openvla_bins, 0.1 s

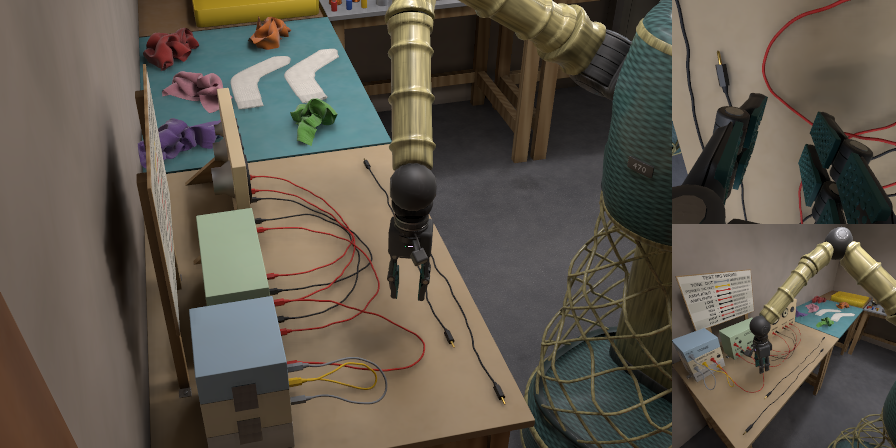R 143 120 1625, 2 81 59, -99 -7 13, 40. Base. Camera 1193, -3 -81 -59

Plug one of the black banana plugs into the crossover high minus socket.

143 134 133 127 113 117 91 128 128 128
